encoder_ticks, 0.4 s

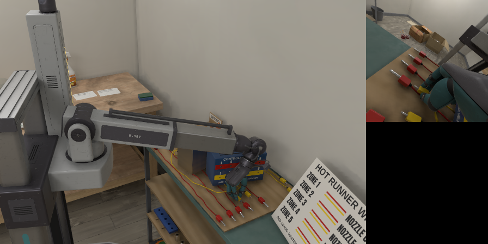R joints 3 80 225 -20 -110 157, 657 -114 875, 7 -10 -99, -94 -34 -3, 6, tips 14 36 122, 24 57 122, 7 58 123, -9 29 70, -16 30 60. Torso joints 704. Base. Camera 255 -1260 1884, 13 87 -48, 99 -14 1
2087,2953,225,1823,802,3837,6,14,36,122,24,57,122,7,58,123,-9,29,70,-16,30,60,704,0,0,2048

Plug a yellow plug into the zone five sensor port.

2087,2956,225,1822,799,3836,0,22,80,93,19,33,111,4,34,110,-8,29,65,-17,31,58,704,0,0,2048
